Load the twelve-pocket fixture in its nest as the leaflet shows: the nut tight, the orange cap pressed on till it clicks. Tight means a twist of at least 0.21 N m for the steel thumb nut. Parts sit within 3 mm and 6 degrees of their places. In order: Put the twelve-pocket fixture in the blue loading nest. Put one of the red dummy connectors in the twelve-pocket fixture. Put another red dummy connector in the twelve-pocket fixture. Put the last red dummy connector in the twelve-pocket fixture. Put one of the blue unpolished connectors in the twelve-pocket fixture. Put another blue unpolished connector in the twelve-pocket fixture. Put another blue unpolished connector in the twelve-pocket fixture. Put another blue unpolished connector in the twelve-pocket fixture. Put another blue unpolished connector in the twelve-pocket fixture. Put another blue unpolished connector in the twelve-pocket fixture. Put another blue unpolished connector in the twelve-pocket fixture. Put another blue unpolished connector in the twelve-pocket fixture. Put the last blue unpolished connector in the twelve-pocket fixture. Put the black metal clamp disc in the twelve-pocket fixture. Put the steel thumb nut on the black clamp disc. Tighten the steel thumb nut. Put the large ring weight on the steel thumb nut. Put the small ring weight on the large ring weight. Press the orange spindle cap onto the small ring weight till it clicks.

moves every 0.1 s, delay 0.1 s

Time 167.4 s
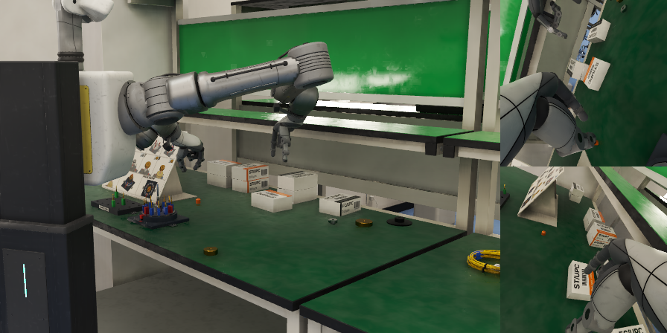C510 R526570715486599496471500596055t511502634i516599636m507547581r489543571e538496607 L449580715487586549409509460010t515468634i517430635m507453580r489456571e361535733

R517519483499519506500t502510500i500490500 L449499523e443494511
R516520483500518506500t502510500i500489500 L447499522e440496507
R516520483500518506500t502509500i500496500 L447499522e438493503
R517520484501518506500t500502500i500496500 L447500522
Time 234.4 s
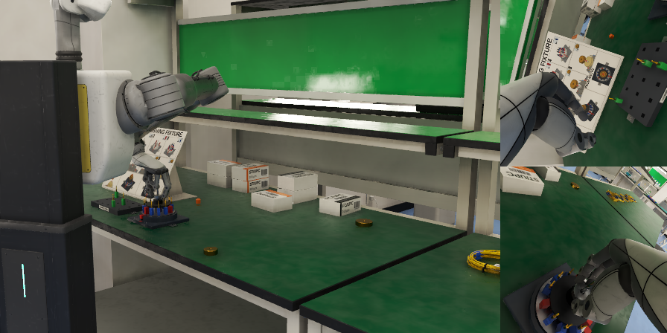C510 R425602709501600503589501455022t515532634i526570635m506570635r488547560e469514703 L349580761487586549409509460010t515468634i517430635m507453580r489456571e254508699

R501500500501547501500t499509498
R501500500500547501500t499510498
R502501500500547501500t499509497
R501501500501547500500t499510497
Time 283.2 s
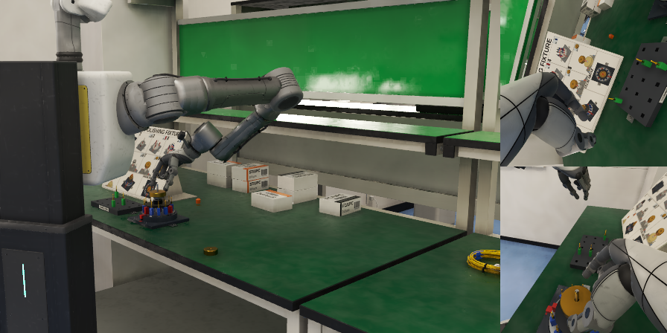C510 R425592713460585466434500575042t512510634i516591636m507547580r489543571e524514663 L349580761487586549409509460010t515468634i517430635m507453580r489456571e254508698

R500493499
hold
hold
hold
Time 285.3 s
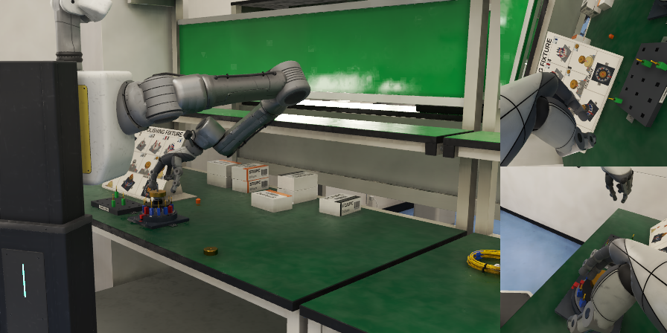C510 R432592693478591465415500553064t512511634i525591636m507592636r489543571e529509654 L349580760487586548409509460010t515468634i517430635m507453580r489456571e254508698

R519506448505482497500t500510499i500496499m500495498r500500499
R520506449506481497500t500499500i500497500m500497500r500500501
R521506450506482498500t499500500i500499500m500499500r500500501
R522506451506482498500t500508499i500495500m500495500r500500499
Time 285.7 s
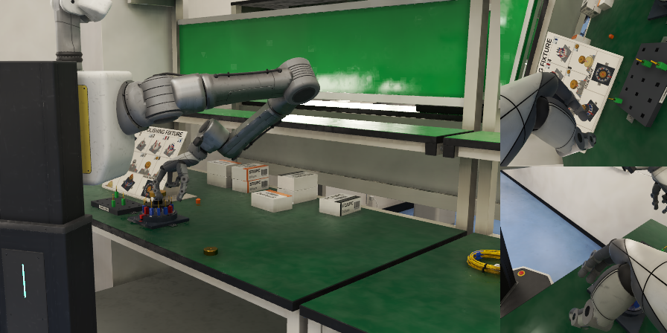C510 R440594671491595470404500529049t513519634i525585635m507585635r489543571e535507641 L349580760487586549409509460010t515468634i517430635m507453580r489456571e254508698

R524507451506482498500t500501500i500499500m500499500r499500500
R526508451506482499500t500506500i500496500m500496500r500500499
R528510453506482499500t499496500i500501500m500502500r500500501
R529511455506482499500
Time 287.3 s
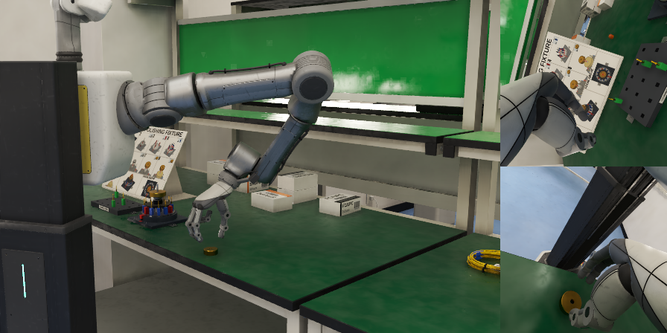C510 R473610624502600498410501457049t513518634i525583635m507584635r489543571e539504598 L350580760487586549409509460010t515468634i517430635m507453580r489456571e254509699

hold
R499499500
hold
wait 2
R500510501
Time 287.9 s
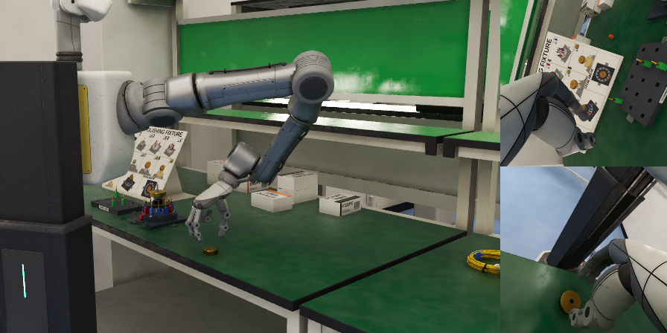C510 R472610625503600498410501457049t513518634i525583635m507584635r489543571e539504598 L350580760487586549409509460010t515468634i517430635m507453580r489456571e254509699

R500520502
R499522501e504513519
R499517500e502510517
R500512499
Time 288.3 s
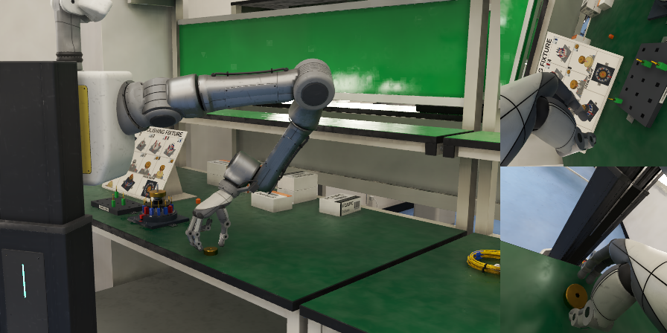C510 R472618625502600497410501457049t513518634i525583635m507584635r489543571e540508604 L350580761487586549409509460010t515468634i517430635m507453580r489456571e254509699

R500508499
hold
hold
Rt500503501i500497500m500498501
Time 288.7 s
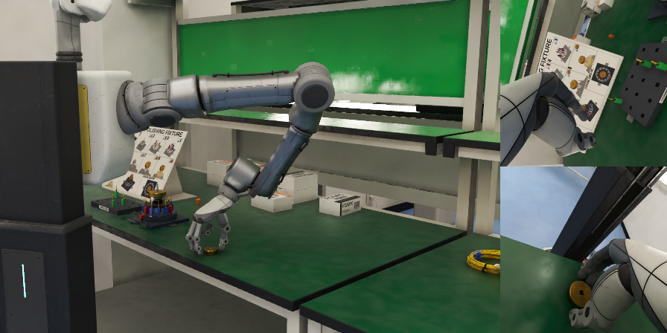C510 R472620625502600497410501457049t513518634i525583635m507583635r489543571e540510606 L350580760487586549409509460010t515468634i517430635m507453580r489456571e254508699

Rt501505501i500495500m500496501
hold
Rt501506500i500495500m500495500
Rt501506500i500496500m500495500
Rt501506500i500496500m500495500
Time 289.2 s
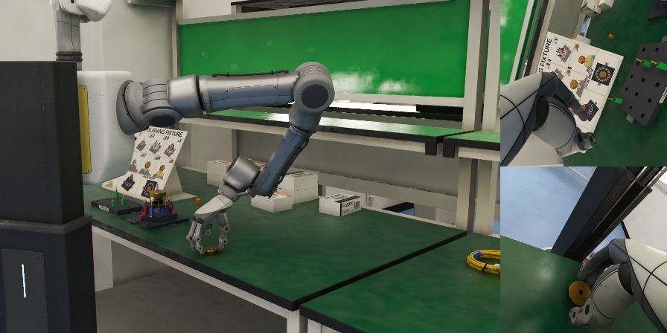C510 R472620625503600498410501457043t513520635i525579635m507580635r489543571e540510606 L349580760487586549409509460010t515468634i517430635m507453580r489456571e254509699

Rt501506499i501500500m500495500
Rt501507499i500501500m500495500
R499500499t501507499m500495500
R500497499t500504500i499498500m500499500
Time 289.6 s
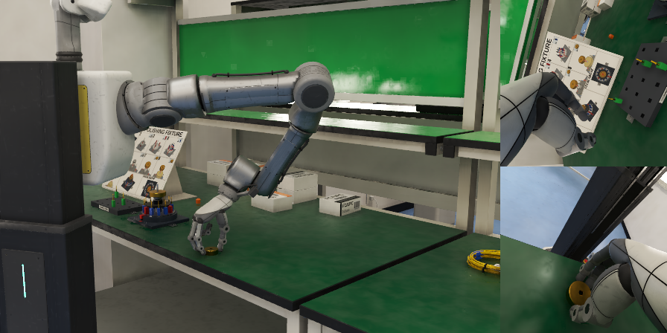C510 R472620626503600498410502457036t514523634i526576635m507574635r489543571e540510606 L349580760487586549409509460010t515468634i517430635m507453580r489456571e254509699

R500494499t501511498i499494499m500496498r500500498
R499492499t501519495i499490498m499491496r500500497
R499492499t501515496i500493498m500493497r500500497
Rt501515496i499492498m500492497r500500497
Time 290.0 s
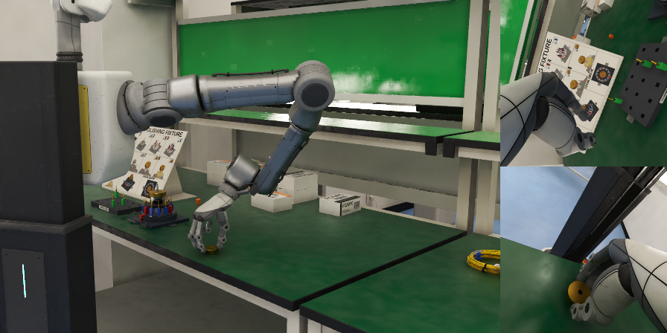C510 R472619626503600498410501457033t514525634i525575635m507573635r489543570e540509605 L350580760487586549409509460010t515468634i517430635m507453580r489456571e254509699

Rt501516496i499491498m500491497r500500497
Rt501518496i499490498r500500497
Rt501521495i499489498m499490497r500501497
R498496502t501522495m499489497r500501497
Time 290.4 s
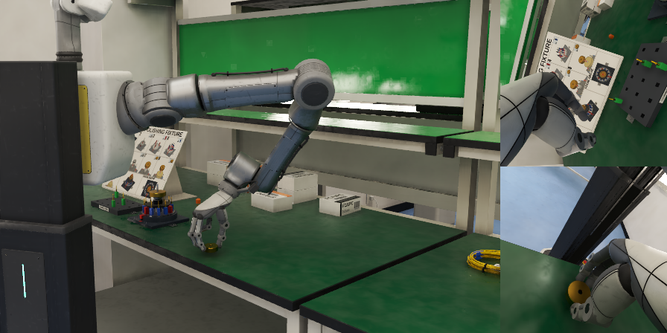C510 R472618625503600498410501457032t514526634i526575635m507573635r489543566e540508604 L350580760487586549409509460010t515468634i517430635m507453580r489456571e254509699

R495492508t501522494r500501497
R490488515t501521494i498489497r500501497
R485485523t501521494m500490496
R480483531t501521494r500501499
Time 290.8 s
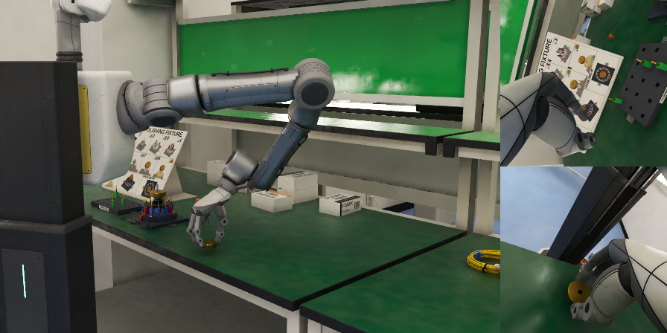C510 R470615629503600498410501457031t515526634i526575636m506572635r489545562e540508607 L350580760487586549409509460010t515468634i517430635m507453580r489456571e254509699

R477482538t501522494r500501499
R476482541t501522494
R475482541t501522494
R474482541t501522494e491500546
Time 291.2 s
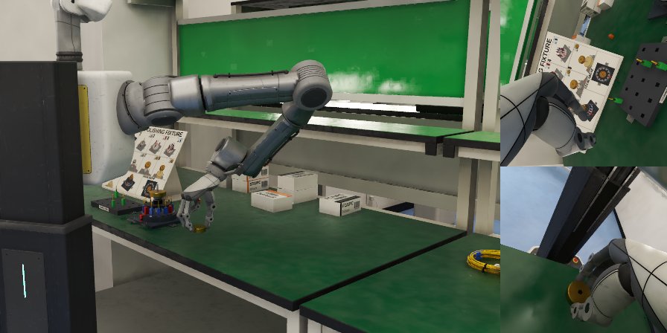C510 R463609642503600497410501456031t514526634i526574635m506572635r489546560e539510621 L350580760487586549409509460010t515468634i517430635m507453580r489456571e254509699

R474482541t501522494e488497547
R473481543t501522494e485499546
R472481544t501522494e484500544
R472481544t501522494e482497543
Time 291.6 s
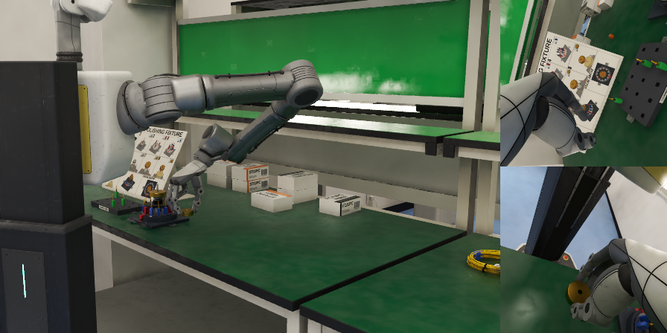C510 R451600663503600497410501456031t514526634i526574635m506572635r489546560e535509641 L350580760487586549409509460010t515468634i517430635m507453580r489456571e254509699

R472481543t501522494
R473481543t500522494
R474482543t500522494
R474483543t500522494
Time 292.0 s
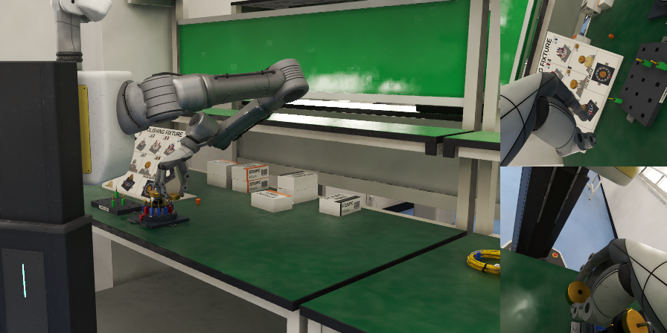C510 R440593679503600497410501456031t514526634i526574635m506572635r489546560e526507659 L349580761487586549409509460010t515468634i517430635m507453580r489456571e254508699

R473484542t500522494
R475486540t500522494
R479489535t500522494
R485494528t500522494
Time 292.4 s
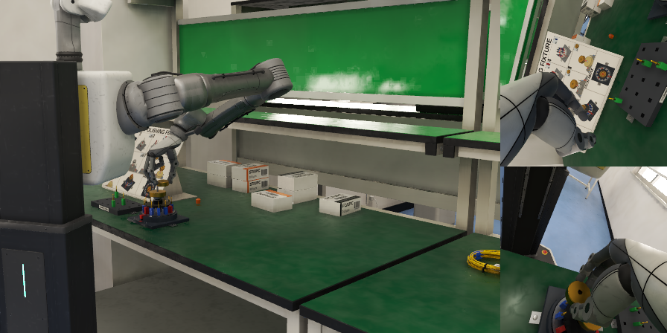C510 R429587698503600497410501456031t514526634i526574635m506572635r489546560e516507673 L349580761487586549409509460010t515468634i517430635m507453580r489456571e254508699

R490500520t500522494
R494503511t500522494
Rt500522494
Rt500521494
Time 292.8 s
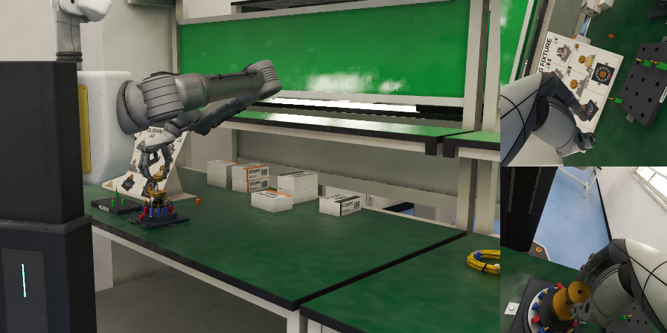C510 R422585710503600497410501456031t514526634i526574635m506572635r489546560e510508680 L349580761487586548409509460010t515468634i517430635m507453580r489456571e254508698

R501499498t500521494
Rt500522494
Rt500522494
Rt499522494
Rt499522494
R502499498t499522494
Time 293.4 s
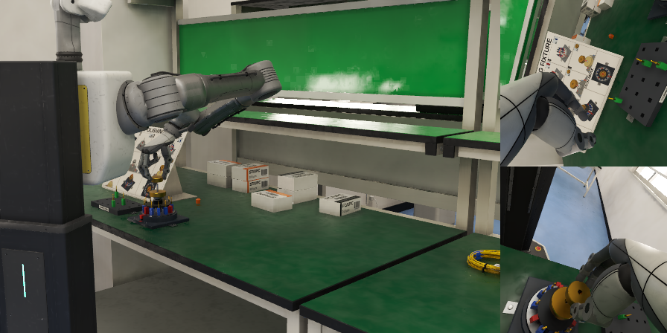C510 R422586710503600498410501457031t514526634i526574635m506572635r489546560e510508680 L349580761487586548409509460010t515468634i517430635m507453580r489456571e254508698

Rt499522494
Rt499521494
Rt499521494
Rt499522494
R501501498t499522494
R501503498t499522494
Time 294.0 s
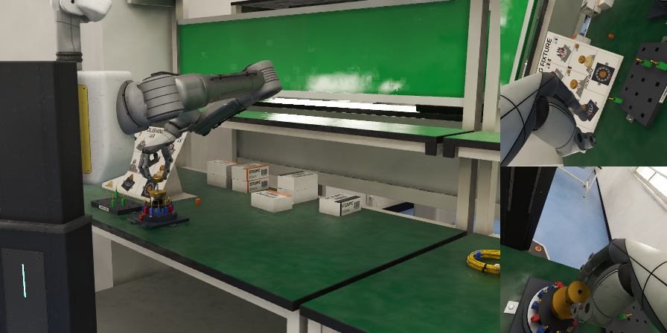C510 R422586710503600498410501457031t514526634i526574635m506572635r489546560e510508680 L349580761487586548409509460010t515468634i517430635m507453580r489456571e254508698

R501504498t499522494
R501503498t499521494
R501503499t499521494
R500504499t499522494
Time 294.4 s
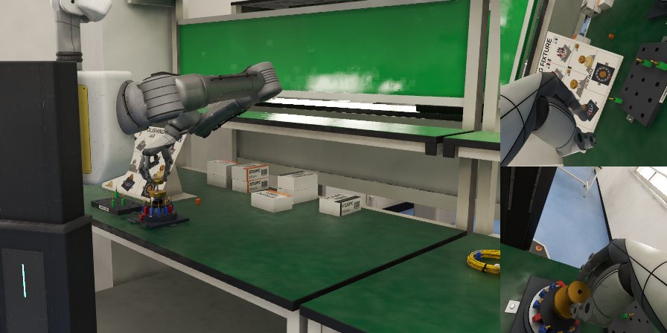C510 R423588709503600497410501457031t514526634i526574635m506572635r489546560e510509680 L349580761487586548409509460010t515468634i517430635m507453580r489456571e254508698

R500505499t498522494
R501506499t498521494
Rt498521494
Rt498521494
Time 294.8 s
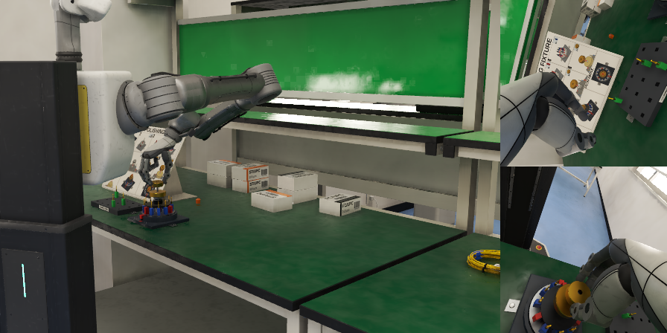C510 R422590710503600497410501457031t514526634i525574635m506572635r489546560e510511680 L349581761487586548409509460010t515468634i517430635m507453580r489456571e254508698

Rt498521494
Rt498521494
R501501499t498521494
R501505499t498521494
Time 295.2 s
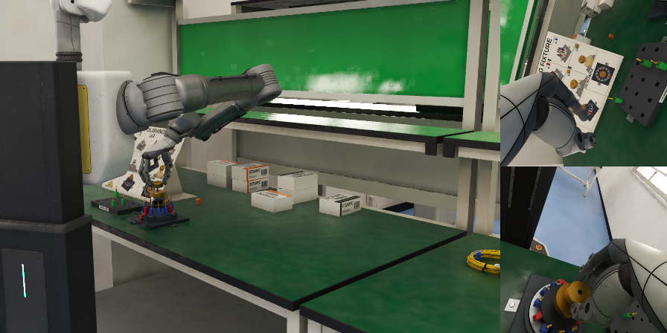C510 R422590710503600498410501457031t515526634i525574635m506572635r489546560e510511680 L349580761487586548409509460010t515468634i517430635m507453580r489456571e254508698

R501510499t498521494
R501510498t498521494
R502507498t498521494
Rt498521494
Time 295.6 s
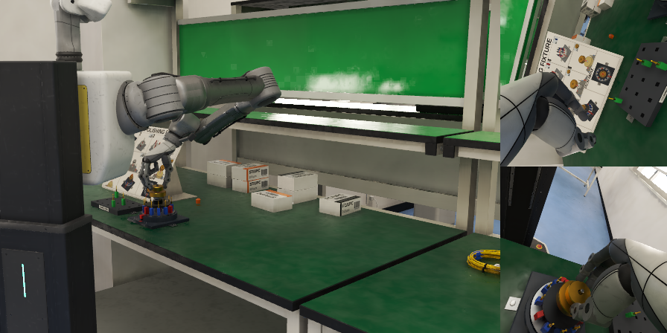C510 R422594710503600497410501457031t514526634i525574635m506572635r489546560e509513681 L349580761487586548409509460010t515468634i517430635m507453580r489456571e254508698

Rt497521494
R501500498t497521494
Rt497521494
Rt498516496i499492498m501493497
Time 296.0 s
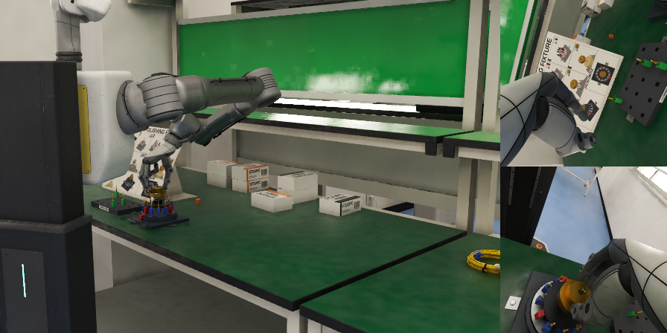C510 R422594710503600498410501457031t514526634i525574635m506572635r489546560e509514681 L349580761487586549409509460010t515468634i517430635m507453580r489456571e254508698

Rt499506499i500497499m500498499
Rt500499500i500501500m499500500
Rm499500500
Ri500501500m500501500
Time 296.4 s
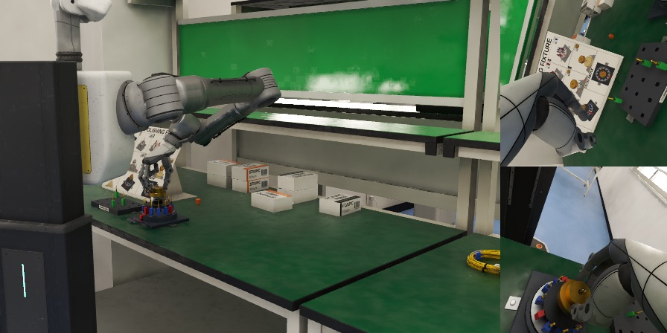C510 R422594710503600498410501457033t514525634i526575635m507573635r489546560e509514681 L349580761487586548409509460010t515468634i517430635m507453580r489456571e254508698

Rt500500499i500501500
Rt500498500i500503500m500503500
Rt499494500i500506500m500509500r500499503
Rt499494500i500506500m501510500r500498506
Rt499496500m501506500r500497507
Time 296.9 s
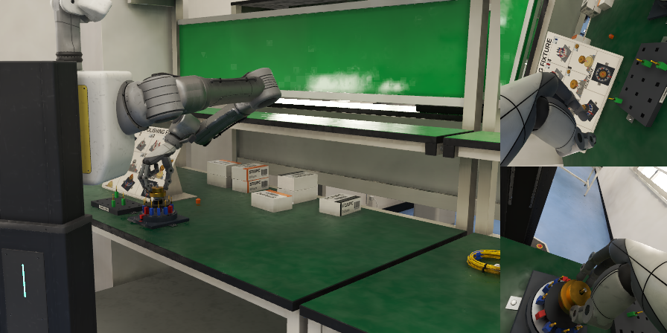C510 R423595709503600498410501457041t514521634i526579635m506578635r489546561e509514681 L349580761487586549409509460010t515468634i517430635m507453580r489456571e254508698

Rt500499500i500502500r500499506
Rr500500505
hold
Rr500500502
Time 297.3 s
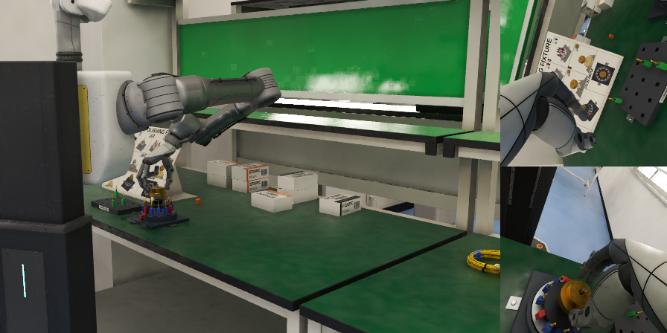C510 R423595709503600498410501457050t513518634i526583635m507584635r489544569e509514681 L349580761487586549409509460010t515468634i517430635m507453580r489456571e254508698

hold
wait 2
R500494500
R499488501
R499486501
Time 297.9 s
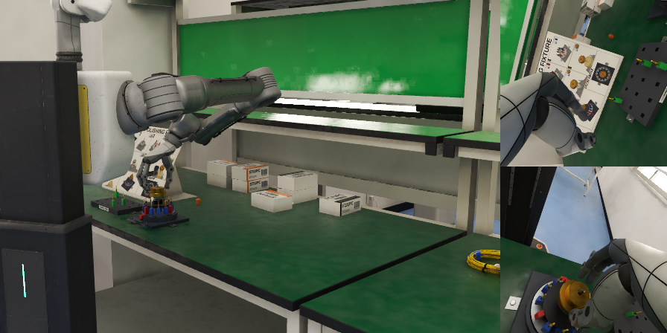C510 R422594710503600498410501457050t513518634i526583635m507584635r489544571e509513681 L349580761487586548409509460010t515468634i517430635m507453580r489456571e254508698

R500487500
R501492499
R501496499
hold
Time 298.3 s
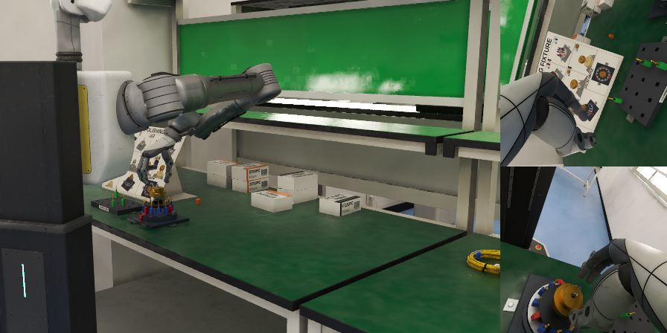C510 R422589710503600498410501457050t513518634i526583635m507584635r489544571e509510680 L349580760487586549409509460010t515468634i517430635m507453580r489456571e254508698

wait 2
Rt499497501i499504501m499495498
Rt498489502i496514502m499481488
Rt497480501i495522501m499468469
Rt497478498i494522498m500473458
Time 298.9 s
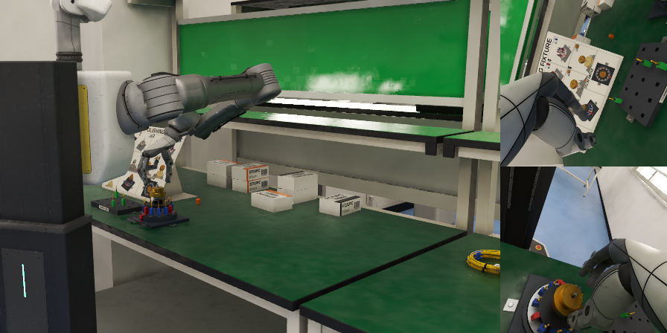C510 R422589710503600498410501457056t512510636i523594637m506569627r489544571e509510680 L349580761487586549409509460010t515468634i517430635m507453580r489456571e254508698

Rt498484497i494513497m501485461
Ri496506498m501495481
Rm501498492
Rm500500496
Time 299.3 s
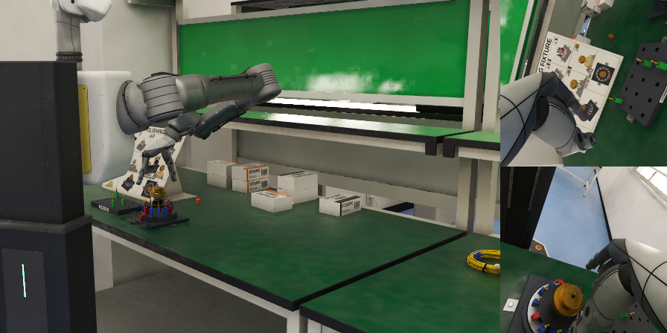C510 R422589710503600498410501457072t509491633i517611635m506547584r489544571e509510680 L349580761487586549409509460010t515468634i517430635m507453580r489456571e254508698

R501500500t501504501i500498501m500500497
R503501504500504500500t501507501i500495501
R506503510500509500500t502510501i500492501
R510506516499514500500t502510500i500490500
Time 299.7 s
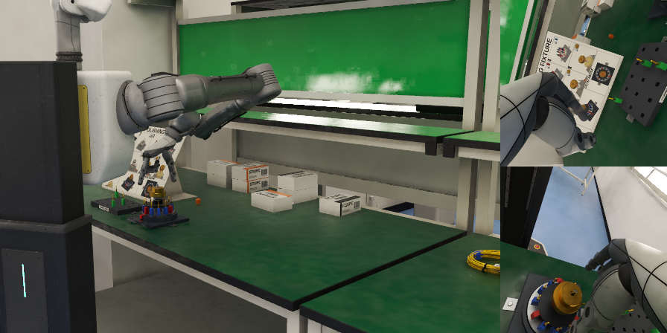C510 R423589712503600497408501460065t510496634i517607636m507547580r489544571e510510680 L349580761487586548409509460010t515468634i517430635m507453580r489456571e254508698

R513507521499518500500t502509500i500490500
R516508527499520499500t502509500i500490500
R518509531499519499500t502510500i500490500
R518509534500519500500t502510500i500490500
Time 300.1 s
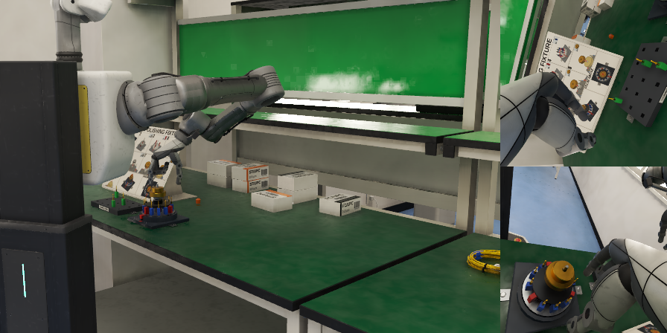C510 R428593723503600494401502485046t512508634i517594636m507547580r489544571e512512678 L349580760487586549409509460010t515468634i517430635m507453580r489456571e254508698

R518509536500520500500t502509500i500490500
R519510537500520500500t502509500i500489500
R520510537500519500500t501508500i499489500
R520510536500519500500t501507500i499495500
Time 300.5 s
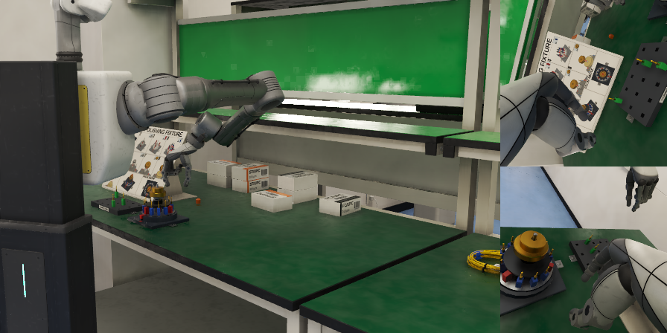C510 R436597739500600492401502513027t514520634i517580636m507547580r489544571e512516678 L349580761487586549409509460010t515468634i517430635m507453580r489456571e254508698

R519511536500520500500t500502500i500498500
R520511536500520500500t500503499i501492498m500500499
R520510536500520500500t500499500i500497500m500501500
R519510535500519500500t501503500
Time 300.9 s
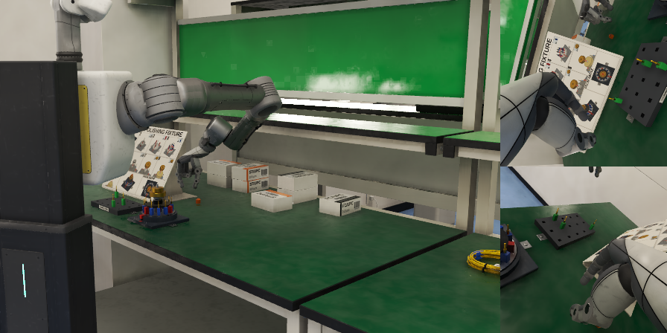C510 R445602755498600490409502541019t514525634i517573635m507547579r489544571e510520680 L349580761487586549409509460010t515468634i517430635m507453580r489456571e254508698

R518511533500519500500t500506499i500496499m500501500r500500499
R515512527500520501500t500501500i500500499m500500501r500500501
R512513522500519501500t500501500i500499500r500500501
R508513515501516500500t500499501i500503501
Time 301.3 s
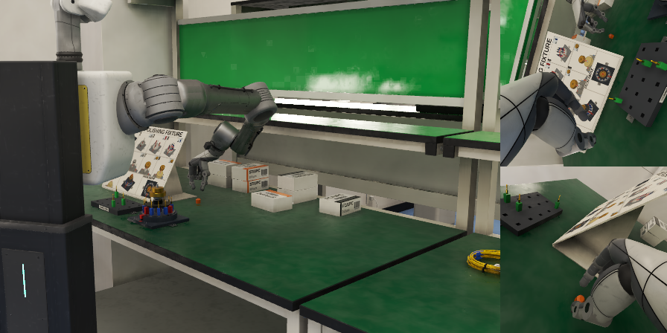C510 R451607767494599490422502562015t515528633i517571634m507548580r489544571e506525683 L349580761487586548409509460010t515468634i517430635m507453580r489456571e254508698

R505511510501512500500
R502507504501507500500
hold
hold
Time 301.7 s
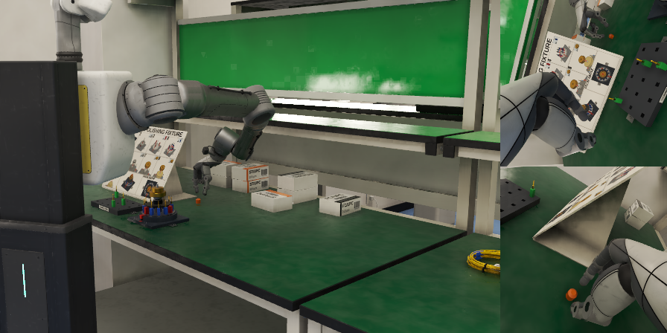C510 R454612772492599491434501575017t515527634i517574635m507547581r489544572e505527684 L349580761487586549409509460010t515468634i517430635m507453580r489456571e254508698

hold
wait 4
R500498499
hold
hold
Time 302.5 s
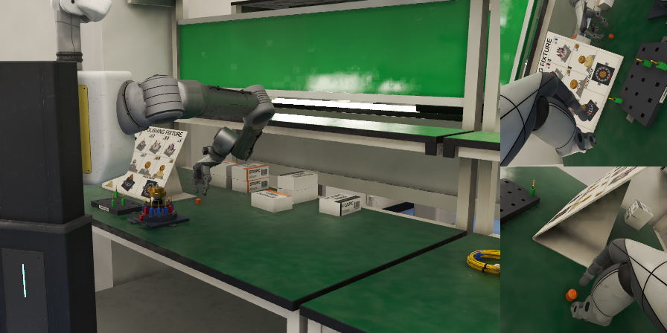C510 R454611772492599491434501575017t515527634i517574635m507547581r489544572e505527684 L349580761487586549409509460010t515468634i517430635m507453580r489456571e254508698

hold
R496502501
R492505503
R493509502
R498511500
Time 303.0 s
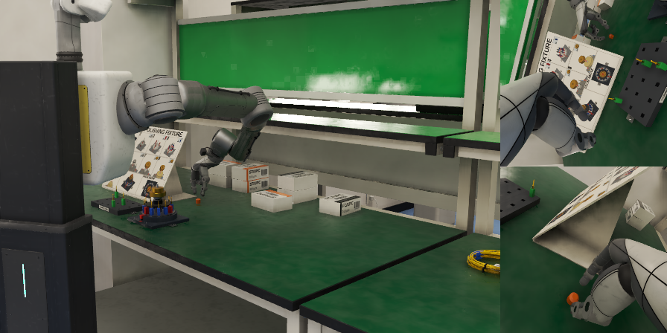C510 R451613773492599491434501575017t515527634i517574635m507547581r489544572e503528685 L349580760487586549409509460010t515468634i517430635m507453580r489456571e254508698

R500513499
R500513499
R500511498
R500507498
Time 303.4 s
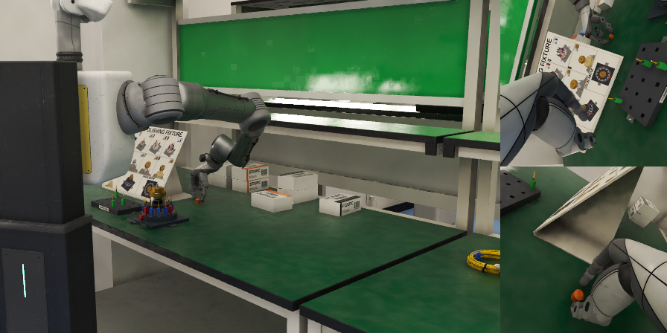C510 R451619774492599491434501575017t515527634i517574635m507547581r489544572e502532686 L349580760487586549409509460010t515468634i517430635m507453580r489456571e254508698

hold
R501500498
Rt500503500i499499500
Rt501506500i500495500
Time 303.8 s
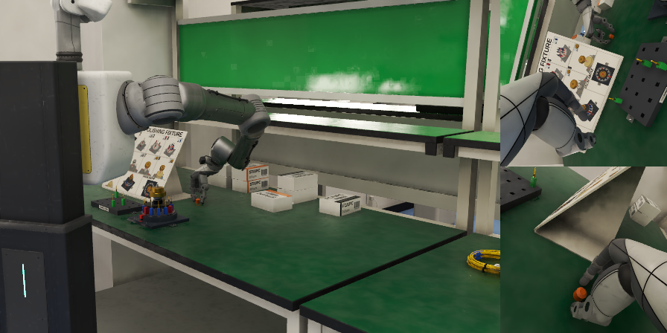C510 R451620773492599491434501575017t515527634i517574635m507547581r489544572e501534686 L349580761487586549409509460010t515468634i517430635m507453580r489456571e254508698

R500500499i500495500
Rt501505500i500495500
Rt501505500i500495500
Rt501505500i500495500
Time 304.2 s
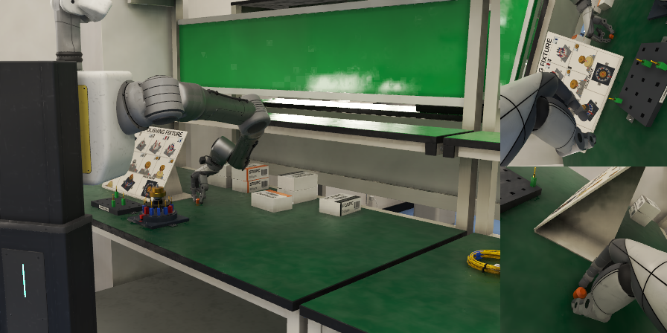C510 R451620773492599491434501575008t516533635i517569636m507547581r489544572e501534686 L349580760487586549409509460010t515468634i517430635m507453580r489456571e254508698

Rt501505500i501494500
Rt500504499i500496499m500500499r500500499
Rt501510496i502490496m500500497r500500497
Rt502517494i503485494m500500496
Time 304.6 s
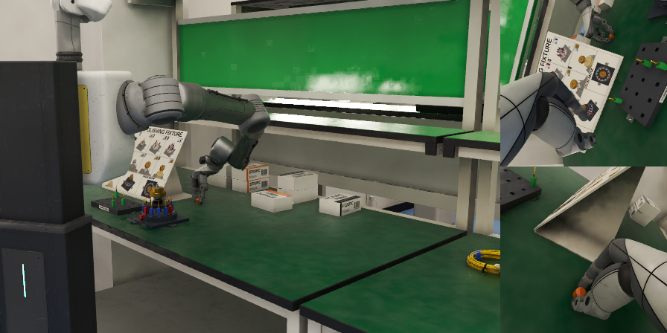C510 R451620773492599491434501575005t516535635i517566636m507547580r489544572e501534686 L349580760487586549409509460010t515468634i517430635m507453580r489456571e254508698

Rt502518494i503484494r500500497
Rt502518494m500500497r500500497
Rt502517494m500500497r500500497
Rt502517495m500500497r500500497
